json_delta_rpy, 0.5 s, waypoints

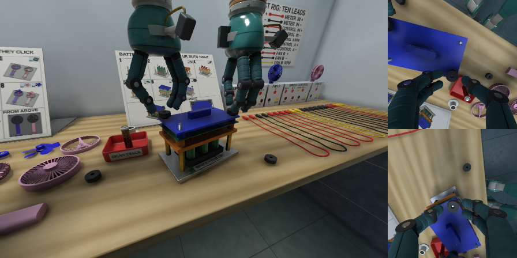R 468 -128 136, 0 -1 -100, -100 -6 0, 34, tips 0 -26 145, 12 25 147, -12 25 147. L 464 26 137, 0 0 -100, -63 78 0, 33, tips 0 26 146, 12 -25 146, -12 -25 146. Head -6 25. Camera 195 -10 202, 90 -9 -42, -10 -99 0

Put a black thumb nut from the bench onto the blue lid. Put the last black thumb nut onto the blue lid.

{"right": {"position": {"x": -23.4, "y": -41.1, "z": 11.9}, "rotation": {"roll": 0.4, "pitch": -0.2, "yaw": 37.7}, "thumb": {"thumb_x": 0.0, "thumb_y": -0.5, "thumb_z": -0.1}, "index": {"index_x": 0.0, "index_y": -0.1, "index_z": 0.1}, "middle": {"middle_x": 0.0, "middle_y": 0.1, "middle_z": -0.1}}, "left": {"position": {"x": -16.5, "y": 33.8, "z": 10.4}, "rotation": {"roll": -0.1, "pitch": -0.1, "yaw": 43.4}, "grip": 0.27, "thumb": {"thumb_x": 0.0, "thumb_y": 0.5, "thumb_z": -0.1}, "index": {"index_x": 0.0, "index_y": -0.1, "index_z": -0.1}, "middle": {"middle_x": 0.0, "middle_y": -0.5, "middle_z": -0.1}}}
